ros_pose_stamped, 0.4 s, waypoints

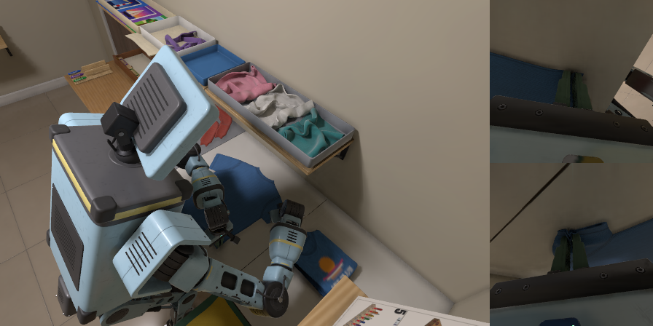R 535 -217 777, 18 39 -90, -91 42 0, 6. L 267 -154 774, 0 0 -100, -100 0 0, 6. Base. Camera 1 -578 1831, 44 49 -75, 77 -64 3
right_pose: {position: {x: 0.5354, y: -0.2169, z: 0.7770}, orientation: {x: -0.526, y: 0.822, z: 0.116, w: 0.186}}
right_gripper: {position: 0.0063}
left_pose: {position: {x: 0.2667, y: -0.1539, z: 0.7743}, orientation: {x: 0.708, y: -0.707, z: 0.000, w: 0.001}}
left_gripper: {position: 0.0062}
base: {forward: 0.0000, left: 0.0000, turn_left: 0.000}

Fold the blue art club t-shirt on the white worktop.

right_pose: {position: {x: 0.5336, y: -0.2165, z: 0.7721}, orientation: {x: -0.526, y: 0.823, z: 0.116, w: 0.180}}
right_gripper: {position: 0.0013}
left_pose: {position: {x: 0.2723, y: -0.1540, z: 0.7713}, orientation: {x: 0.708, y: -0.706, z: 0.000, w: 0.001}}
left_gripper: {position: 0.0075}
base: {forward: 0.0000, left: 0.0002, turn_left: 0.000}
